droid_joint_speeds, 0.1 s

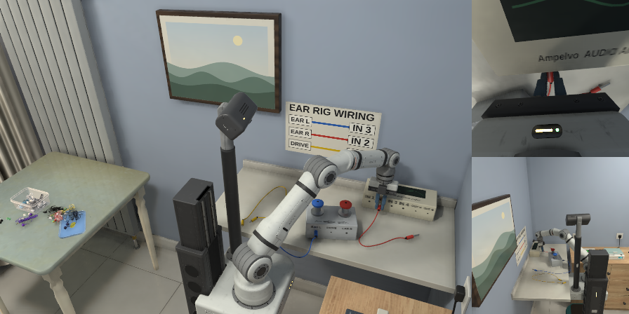R joints -55 44 65 -6 80 -32, 439 508 52, 0 -17 -98, 100 -2 0, 13. Torso joints 368. Base. Camera 467 -901 1144, -37 76 -53, 91 40 -6

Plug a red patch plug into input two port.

[-0.02, 0.05, -0.07, 0.00, 0.03, 0.01, 1.00, 0.000, 0.000, 0.000, 0.00]
